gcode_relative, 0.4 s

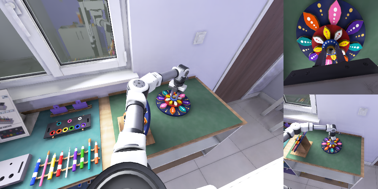R 726 -444 834, 0 0 -100, -83 -55 0, 29. Base. Camera 247 -25 1438, 67 -22 -71, -31 -95 0

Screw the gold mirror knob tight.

G91 G1 X-0.1 Y-0.2 Z-1.1 A0.0 B-0.1 C-0.2 S38.9
